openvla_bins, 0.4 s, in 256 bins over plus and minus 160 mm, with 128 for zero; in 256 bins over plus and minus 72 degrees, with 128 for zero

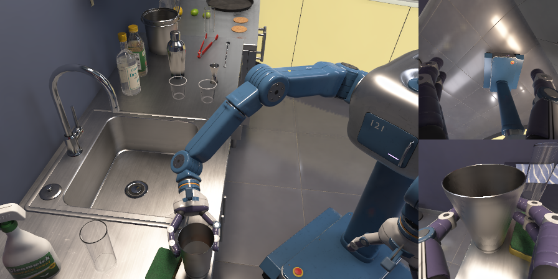R -34 266 834, 13 82 -56, -99 8 -10, 78, tips 0 -49 146, 12 46 147, -12 46 147. L 347 263 665, 0 76 66, -60 -52 60, 126, tips 0 75 145, 12 -74 147, -12 -74 147. Camera 837, 0 -76 -65

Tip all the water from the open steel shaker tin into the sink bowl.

128 132 128 128 128 128 132 128 133 128 128 124 128 128 124 128 128 128 128 128 128 128 255 128 128 128 128 128 128 128 128 128
